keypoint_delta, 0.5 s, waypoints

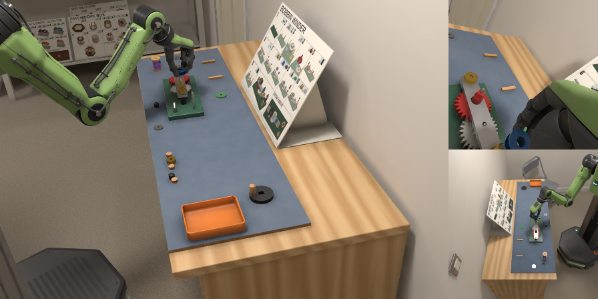R -176 652 1438, 1 100 0, 66 -1 75, 20, tips 15 27 125, 24 63 125, 6 61 125, -10 43 56. Base. Camera 780, -4 55 83, 100 6 0

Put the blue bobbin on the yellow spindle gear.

R494509506515501513494500492t502511498i498493498m500496499r500499501 B500500500
